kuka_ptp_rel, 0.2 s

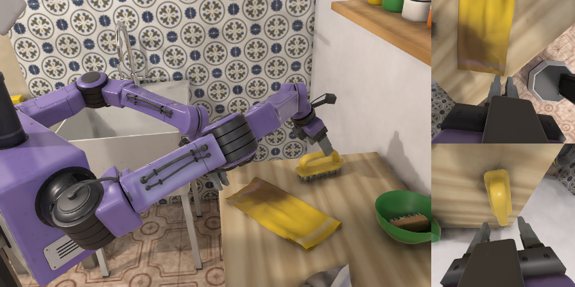R joints 108 27 53 50 -62 -68 -113, 753 -334 110, 45 -20 -87, 41 91 0, 62. L joints 100 -4 79 78 -62 -75 3, 469 -182 67, 13 -28 -95, -98 13 -17, 14. Torso joints 706. Camera -105 -764 684, 60 62 -51, 68 -73 -8

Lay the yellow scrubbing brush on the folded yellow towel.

R: PTP_REL {A1 -1.40, A2 -0.26, A3 -0.67, A4 0.15, A5 -1.08, A6 2.04, A7 0.41}
L: PTP_REL {A1 0.74, A2 4.95, A3 1.33, A4 5.69, A5 0.22, A6 0.44, A7 1.87}
